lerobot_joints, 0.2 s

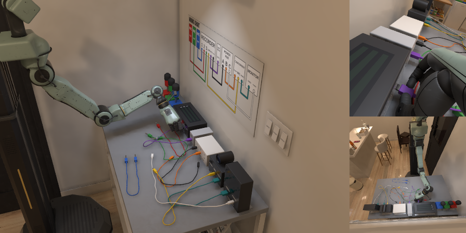R joints -7 33 75 -40 -93 97, 763 -52 827, 35 -2 -94, -1 -100 2, 4, tips 25 39 129, 24 70 130, 8 54 76, -14 52 67. Torso joints 566. Base. Camera 241 -1566 1894, 26 81 -52, 95 -32 -1
{"j1.pos": -7.3, "j2.pos": 33.4, "j3.pos": 74.9, "j4.pos": -40.5, "j5.pos": -93.0, "j6.pos": 96.7, "grip.pos": 4, "thumb_x.pos": 25.3, "thumb_y.pos": 38.6, "thumb_z.pos": 129.0, "index_x.pos": 24.3, "index_y.pos": 70.0, "index_z.pos": 130.1, "middle_x.pos": 8.0, "middle_y.pos": 53.6, "middle_z.pos": 76.3, "ring_x.pos": -13.7, "ring_y.pos": 51.6, "ring_z.pos": 67.0, "t1.pos": 566.0, "forward.pos": 0.0, "left.pos": 0.0, "turn_left.pos": 0.0}

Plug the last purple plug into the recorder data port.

{"j1.pos": -7.3, "j2.pos": 33.8, "j3.pos": 74.1, "j4.pos": -40.5, "j5.pos": -92.7, "j6.pos": 96.9, "grip.pos": 0, "thumb_x.pos": 27.8, "thumb_y.pos": 55.4, "thumb_z.pos": 120.6, "index_x.pos": 27.9, "index_y.pos": 54.2, "index_z.pos": 120.3, "middle_x.pos": 8.0, "middle_y.pos": 53.6, "middle_z.pos": 76.2, "ring_x.pos": -13.6, "ring_y.pos": 51.7, "ring_z.pos": 67.0, "t1.pos": 566.0, "forward.pos": 0.0, "left.pos": 0.0, "turn_left.pos": 0.0}
